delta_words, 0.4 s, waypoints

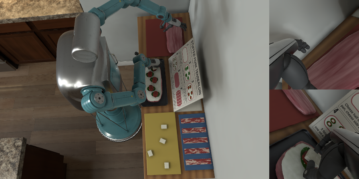R 9 1472 781, 0 100 0, 96 0 26, 12, tips 18 28 107, 17 64 108, 7 44 63. L 173 1436 1070, 0 100 0, -100 0 -1, 96, tips 15 32 111, 21 -125 112, 4 -125 113. Base. Camera 2367, -9 92 38, 100 9 0

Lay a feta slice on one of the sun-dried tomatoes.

R near 1 tipaway 0 close 1t500500500i500500500m500500500 L right 0t499501499m500500500 B500500500
